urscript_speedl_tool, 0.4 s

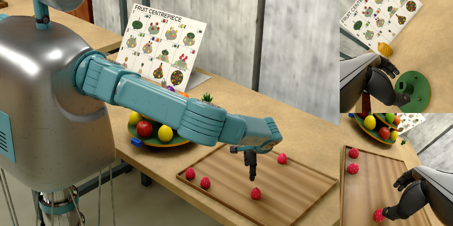R 224 940 1259, 0 100 0, 0 0 100, 56, tips 15 11 124, 21 82 125, 4 82 125. L -451 976 1961, 0 100 0, -78 0 -63, 54, tips 15 -12 125, 21 -81 125, 4 -81 125. Base. Camera 1897, -1 51 86, 100 2 0

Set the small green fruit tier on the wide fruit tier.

speedl(in_tool([-0.041, -0.051, 0.022, 0.01, -0.01, 0.05]), a=5) # right
rq_move(106) # right
set_thumb([0.000, 0.000, 0.000]) # right
set_index([0.000, 0.000, 0.000]) # right
set_middle([0.000, 0.000, 0.000]) # right
speedl(in_tool([0.001, 0.000, 0.042, 0.00, 0.00, 0.00]), a=5) # left
rq_move(111) # left
set_thumb([0.000, 0.000, 0.000]) # left
set_index([0.000, 0.000, 0.000]) # left
set_middle([0.000, 0.000, 0.000]) # left
set_base([0.000, 0.000, 0.000])
